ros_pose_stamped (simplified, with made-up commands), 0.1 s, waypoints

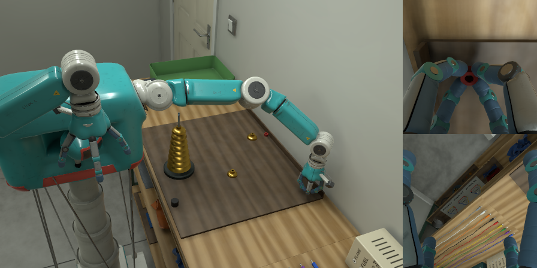R 352 51 452, 0 0 -100, 0 100 0, 126, tips 0 -73 123, 72 0 123, 0 72 123, -72 0 123. L 273 778 39, 0 0 -100, 72 -70 0, 12, tips 0 12 123, 13 0 123, 0 -14 123, -13 0 123. Base. Camera 1029 39 998, -75 30 -60, 35 94 3
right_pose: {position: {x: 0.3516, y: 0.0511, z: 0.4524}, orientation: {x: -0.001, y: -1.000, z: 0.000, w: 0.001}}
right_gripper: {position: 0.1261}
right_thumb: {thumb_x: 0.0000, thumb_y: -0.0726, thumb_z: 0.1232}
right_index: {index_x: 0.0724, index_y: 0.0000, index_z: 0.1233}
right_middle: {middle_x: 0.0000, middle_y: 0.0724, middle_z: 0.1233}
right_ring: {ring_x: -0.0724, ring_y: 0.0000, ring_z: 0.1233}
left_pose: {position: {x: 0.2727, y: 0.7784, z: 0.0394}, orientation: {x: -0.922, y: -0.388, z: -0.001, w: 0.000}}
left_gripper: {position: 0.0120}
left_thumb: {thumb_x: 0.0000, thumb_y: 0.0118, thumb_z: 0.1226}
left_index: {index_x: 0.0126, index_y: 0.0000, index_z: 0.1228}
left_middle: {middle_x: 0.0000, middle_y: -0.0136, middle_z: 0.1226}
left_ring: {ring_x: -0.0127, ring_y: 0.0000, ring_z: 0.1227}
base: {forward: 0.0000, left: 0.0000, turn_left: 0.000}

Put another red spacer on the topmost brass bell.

right_pose: {position: {x: 0.3516, y: 0.0517, z: 0.4525}, orientation: {x: -0.001, y: -1.000, z: 0.000, w: 0.000}}
right_thumb: {thumb_x: 0.0000, thumb_y: -0.0725, thumb_z: 0.1232}
right_middle: {middle_x: 0.0000, middle_y: 0.0723, middle_z: 0.1233}
left_pose: {position: {x: 0.2835, y: 0.7211, z: 0.0994}, orientation: {x: -0.920, y: -0.392, z: 0.001, w: -0.004}}
left_gripper: {position: 0.0000}
left_thumb: {thumb_x: 0.0000, thumb_y: 0.0045, thumb_z: 0.1190}
left_index: {index_x: -0.0005, index_y: 0.0000, index_z: 0.1164}
left_middle: {middle_x: 0.0000, middle_y: -0.0014, middle_z: 0.1163}
left_ring: {ring_x: -0.0004, ring_y: 0.0000, ring_z: 0.1163}
base: {forward: 0.0002, left: 0.0000, turn_left: 0.000}
